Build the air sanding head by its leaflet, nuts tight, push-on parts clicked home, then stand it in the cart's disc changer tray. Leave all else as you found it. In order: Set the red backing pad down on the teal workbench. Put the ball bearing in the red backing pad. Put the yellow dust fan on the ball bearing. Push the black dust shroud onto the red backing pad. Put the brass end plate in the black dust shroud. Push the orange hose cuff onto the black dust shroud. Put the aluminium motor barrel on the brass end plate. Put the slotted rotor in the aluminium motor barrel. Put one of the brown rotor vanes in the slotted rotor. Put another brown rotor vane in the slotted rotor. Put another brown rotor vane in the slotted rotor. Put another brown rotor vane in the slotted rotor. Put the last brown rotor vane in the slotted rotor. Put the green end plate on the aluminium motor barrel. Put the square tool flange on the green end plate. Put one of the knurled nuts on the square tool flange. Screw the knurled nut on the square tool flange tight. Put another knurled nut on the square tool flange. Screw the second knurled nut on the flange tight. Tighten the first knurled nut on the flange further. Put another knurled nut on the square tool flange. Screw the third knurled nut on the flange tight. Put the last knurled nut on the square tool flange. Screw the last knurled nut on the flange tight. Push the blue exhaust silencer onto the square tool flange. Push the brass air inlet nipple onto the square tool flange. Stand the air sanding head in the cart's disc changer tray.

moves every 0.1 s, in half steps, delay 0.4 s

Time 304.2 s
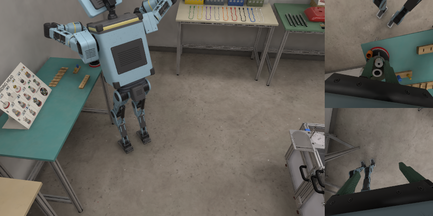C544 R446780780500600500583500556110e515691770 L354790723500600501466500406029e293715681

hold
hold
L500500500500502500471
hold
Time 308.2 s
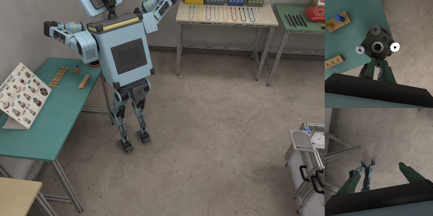C544 R446780780500600500583500556110e515691770 L354790723500600500582500557021e294712682

L500500500500594500500
L500500500500566500500
L500500500500544500500
L500500500500538500500
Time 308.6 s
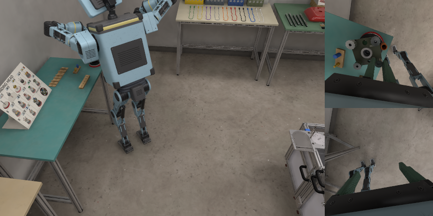C544 R446780780500600500583500556110e515691770 L354791723500600500598500478021e294711682

L500500500500538500500
L500500500500536500500
L500500500500528500500
hold
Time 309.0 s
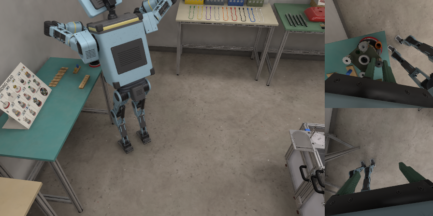C544 R446780780500600500583500556110e515691770 L354791723500600500581500441021e294711682

hold
hold
L500500500500500500510
L500500500500500500509
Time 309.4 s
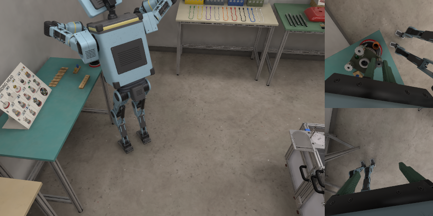C544 R446780780500600500583500556110e515691770 L354791723500600500568500426021e294711682

hold
hold
L500498500500476500500e502492501
L500498500500432500500
L500498500500400500500
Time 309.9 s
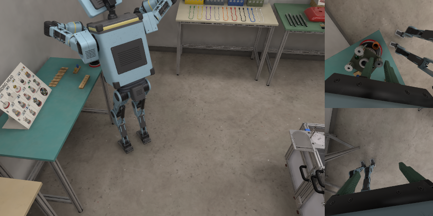C544 R446780780500600500583500556110e515691770 L354791723500600500568500426030e294711682

L500500500500390500500e500500500
L500500500500388500500
L500500500500388500500
L500500500500388500500e500502500
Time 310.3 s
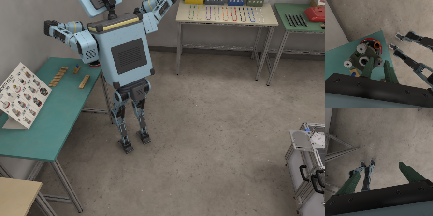C544 R446780780500600500583500556110e515691770 L354790723500600500588500452030e294711682

L499500502500390500500
L500500500500390500500
L500500500500390500500e500500500
L500500500500388500500
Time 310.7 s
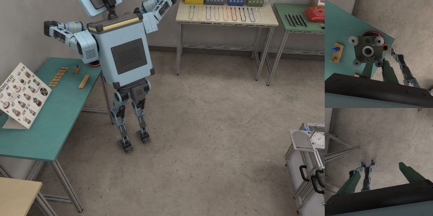C544 R446780780500600500583500556110e515691770 L354790723500600500594500533030e294711682

L500500500500388500500
L500500500500388500500e500502500
L500500500500388500500
L500500500500390500500
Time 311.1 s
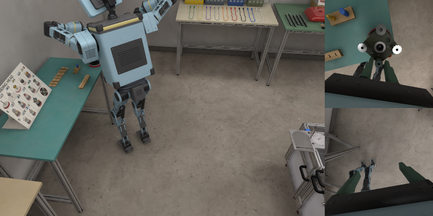C544 R446780780500600500583500556110e515691770 L354790723500600500540500592030e294712682

L500500500500390500500e500500500
L500500500500388500500
L500500500500388500500
L500500500500390500500
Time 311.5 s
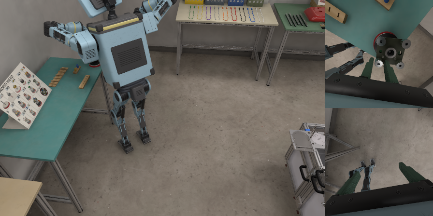C544 R446780780500600500583500556110e515691770 L354790723500600500459500591030e294713681

L500500500499388502500e501500503
L500500500499388502500
L500500500500390500500
L500500500500390500500e502500501
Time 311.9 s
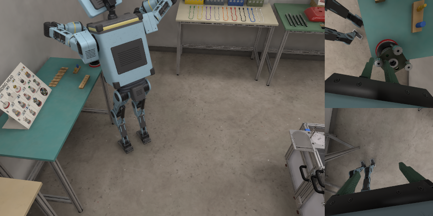C544 R446780780500600500583500556110e515691770 L354790723500600500405500532030e294714681

L500500500502390501500
L500500500502390501500
L500500500500388500500e500504500
L500500500500388500500
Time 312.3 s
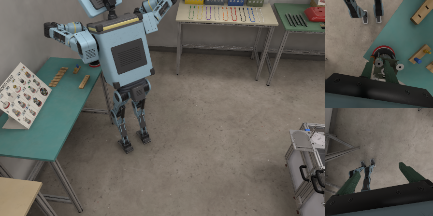C544 R446780780500600500583500556110e515691770 L354790723500600500413500451030e294714681

L500500500500388500500
L500500500500414500500e500502500
L500500500500458500500
hold
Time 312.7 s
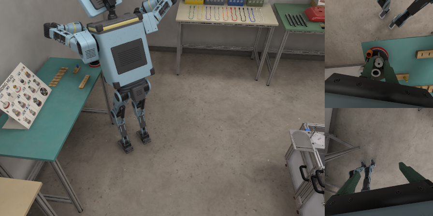C544 R446780780500600500583500556110e515691770 L354790723500600501477500403030e293714681

hold
L500500500498500499470
hold
hold
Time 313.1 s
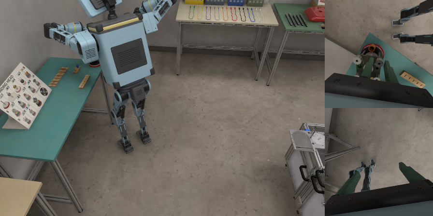C544 R446780780500600500583500556110e515691770 L354790723499600501526501404030e293715681

hold
L500500500500526500500
L500500500500570500500
L500500500500600500500e500494500
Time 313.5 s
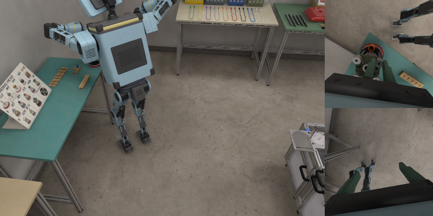C544 R446780780500600500583500556110e515691770 L354790723500600500527500404021e293715681

L500500500500610500500
L500500500500610500500
L500500500500610500500e500494500
L500500500500612500500
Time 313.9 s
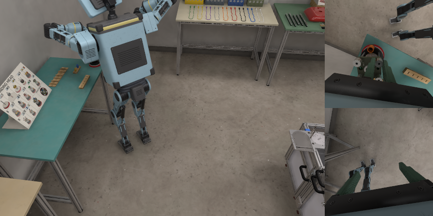C544 R446780780500600500583500556110e515691770 L354790723500600500493500400021e294715681

L500500500500612500500
L500500500500612500500e500494500
L500500500500612500500
L500500500500610500500
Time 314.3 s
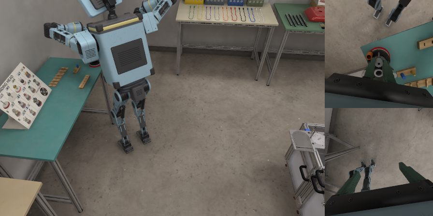C544 R446780780500600500583500555110e515691770 L354790723500600500422500437021e294714681

L500500500500610500500e500496500
L500500500500612500500
L500500500500610500500
L500500500500612500500e502494501
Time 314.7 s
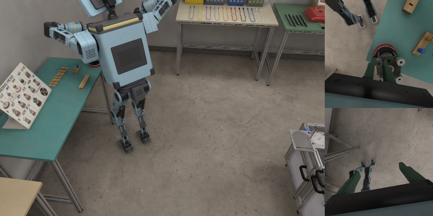C544 R446780780500600500583500556110e515691770 L354790723500600500401500515021e294713681

L500500500500612500500
L500500500500612500500
L500500500499610502500e502496501
L500500500499612502500
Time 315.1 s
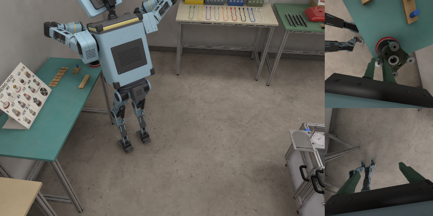C544 R446780780500600500583500556110e515691770 L354790723500600501444499583021e294712682

L500500500500612500500
L500500500498612499500e498496499
L499500502500612500500
L499500502500612500500
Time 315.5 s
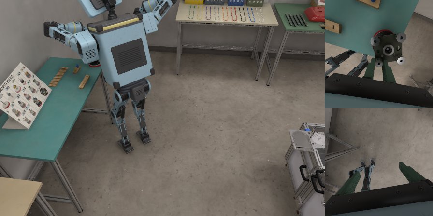C544 R446780780500600500583500556110e515691770 L354790723500600501523499597021e294712682

L500500500500472500500e500500500
hold
hold
hold
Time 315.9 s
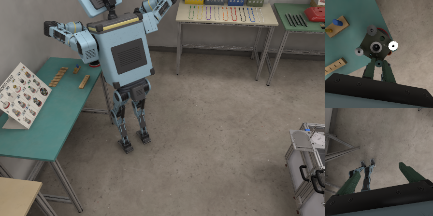C544 R446780780500600500583500556110e515691770 L354790723500600501587500549021e294712682

hold
L500504500
L500506500500504500500
L500506500500526500500
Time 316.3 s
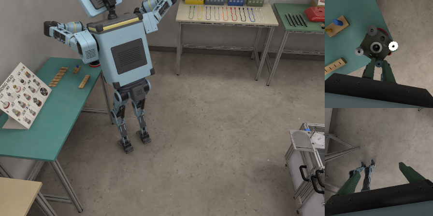C544 R446780780500600500583500556110e515691770 L354790723500600500574500567020e294711682

L500506500500550500500
L500506500500562500500
L501506498500566500500
L501506498500566500500e500498500
L500506500500562500500
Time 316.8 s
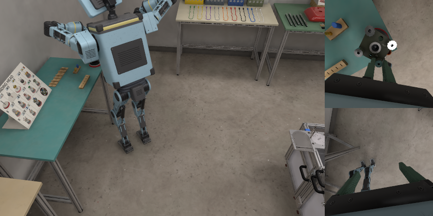C544 R446780780500600500583500556110e515691770 L354790723500600501584500553020e294712682

L500506500498540499500
L500504500
hold
hold
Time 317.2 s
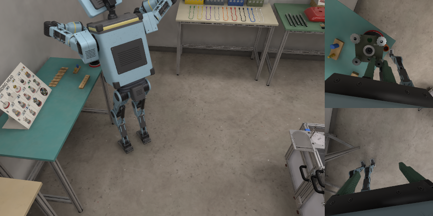C544 R446780780500600500583500556110e515691770 L354791723500600501599500511021e294711682

L500504500500528500500
L500504500500550500500
L500504500500540500500
hold
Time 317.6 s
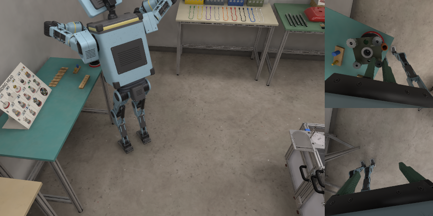C544 R446780780500600500583500556110e515691770 L354791723500600500600500504020e294711682

hold
hold
L501500498
L501498498500504500511
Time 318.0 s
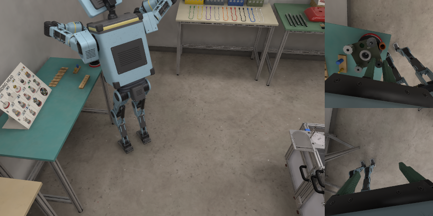C544 R446780780500600500583500556110e515691770 L354791723500600500598500481021e294712682

hold
L500498500
L500500500500500500500
L497496501
L497480501
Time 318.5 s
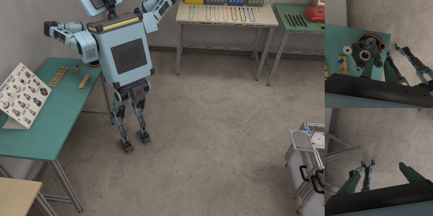C544 R446780780500600500583500556110e515691770 L354791723500600500598500480032e294712682

L494462499500498500500e499472490
L477460492500488500500
L456468484500478500500
L439484482500472500500
L431500479499468502500
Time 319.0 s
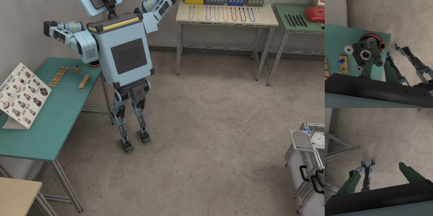C544 R446780780500600500583500556110e515691770 L354788723500600500598500480032e294709680

L428508477499464502500
L427508479500464500500e476506433
L430514478500466500500e479506435
L430524478500466500500
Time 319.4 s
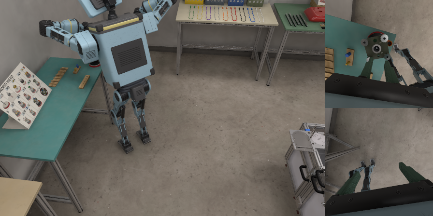C544 R446780780500600500583500556110e515691770 L344782720500600500600500497032e288707668

L431544479500468500500
L437564481499470502500
L444570482499472502500
L451564486500476500500
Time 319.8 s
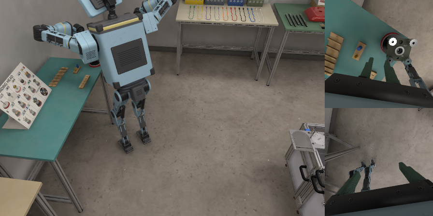C544 R446780780500600500583500556110e515691770 L328785714500600500597500523032e283709654

L460552489500482500500
L473538491500488500500e499512490
L486520497500492500500
L494506499
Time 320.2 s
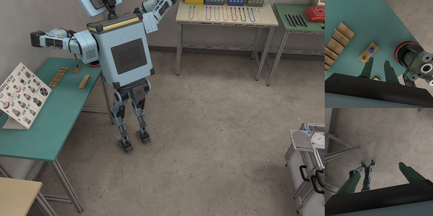C544 R446780780500600500583500555110e515691770 L315798710500600500590500544032e281717646

hold
hold
L502518504502502501500
L503536506
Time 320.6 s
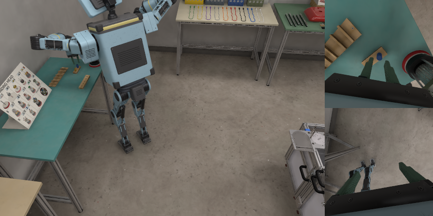C544 R446780780500600500583500556110e515691770 L310805709500600500586500552032e281719645

L502542504
L499536502
L500520500
hold
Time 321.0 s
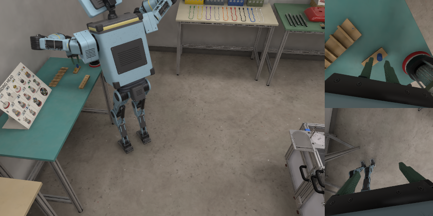C544 R446780780500600500583500556110e515691770 L310807709500600500586500551032e281721646

L500500500
L500500500500500500468
hold
hold
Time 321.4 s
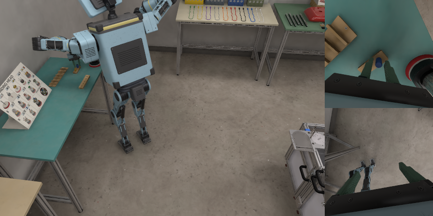C544 R446780780500600500583500556110e515691770 L310813709500600500586500551032e282723648

hold
hold
hold
L500478500
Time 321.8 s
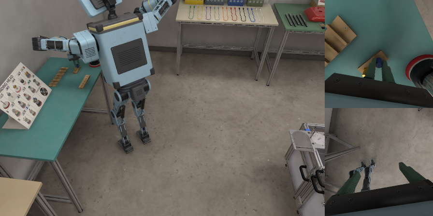C544 R446780780500600500583500556110e515691770 L310813709500600500586500551016e282723648

L502454501
L508434507500492500500e499466493
L515428511500480500500
L522434517500470500500
L528446520498466499500
L531452522498464499500
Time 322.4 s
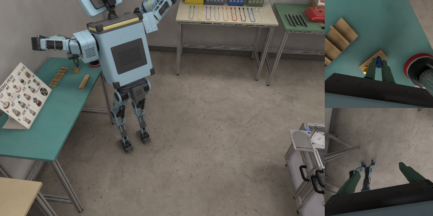C544 R446780780500600500583500556110e515691770 L311807709500600500586500551016e281719646

L531452522500462500500
L531454522500462500500
L531456522500462500500e510472531
L531466522500462500500e510474531
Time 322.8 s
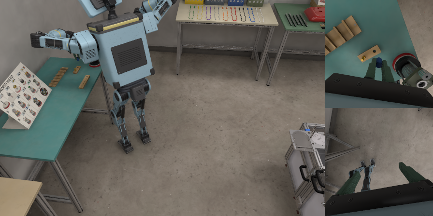C544 R446780780500600500583500555110e515691770 L316793713500600500572500569016e282714650

L530472524500464500500e512480535
L530482524500464500500
L531490522500462500500
L529496521500462500500
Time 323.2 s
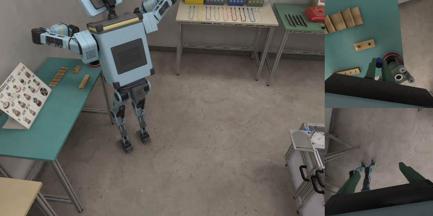C544 R446780780500600500583500556110e515691770 L322783718500600500550500587016e284709656

L529498521500464500500
L531500522500464500500
L531500522501464498500
L531500522501462498500e516490532
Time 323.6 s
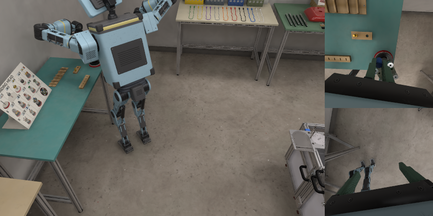C544 R446780780500600500583500556110e515691770 L329780723500600500524500597016e287706664

L529500521502462501500
L529500521502464501500
L526502519500468500500
L520508514500476500500
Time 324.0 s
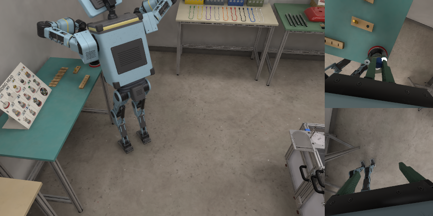C544 R446780780500600500583500556110e515691770 L336780728500600500496500600016e290705671

L513512510500484500500
L506508506
hold
L500500500
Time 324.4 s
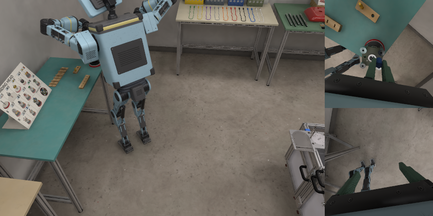C544 R446780780500600500583500556110e515691770 L341780733500600500471500596016e293705678

hold
hold
L500506500
L500510500
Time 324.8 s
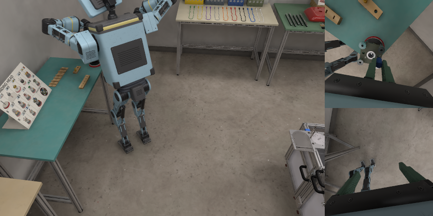C544 R446780780500600500583500556110e515691770 L343782734500600500466500594016e294705679

L500512500
L502510501
L503510499
L500512500
L500512500
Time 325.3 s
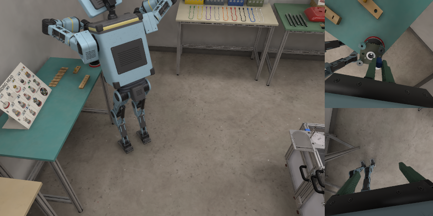C544 R446780780500600500583500556110e515691770 L342783734500600500467500594016e294706679

L500512500
L500512500
L500512500
L500510500
